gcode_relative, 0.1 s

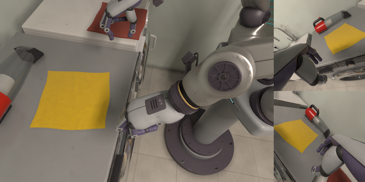R 598 -76 146, -1 0 -100, 100 6 -1, 49, tips 17 18 137, 25 84 138, 6 83 138, -11 30 89. L 555 269 139, -1 0 -100, -100 -5 1, 49, tips 17 -18 137, 25 -84 138, 5 -83 138, -11 -31 88. Camera 608 453 574, -9 -55 -83, -100 8 5

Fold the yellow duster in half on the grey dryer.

T1 G91 G1 X6.3 Y10.5 Z-10.0 A-0.1 B0.2 C-0.7 S42.6
T1 M100 (thumb) 0.0 -1.8 0.0
T1 M100 (index) -0.2 -1.2 0.0
T2 G91 G1 X13.6 Y-10.2 Z-8.7 A0.2 B-0.1 C-0.8 S42.8
T2 M100 (thumb) 0.0 1.8 0.0
T2 M100 (index) -0.4 2.7 0.0
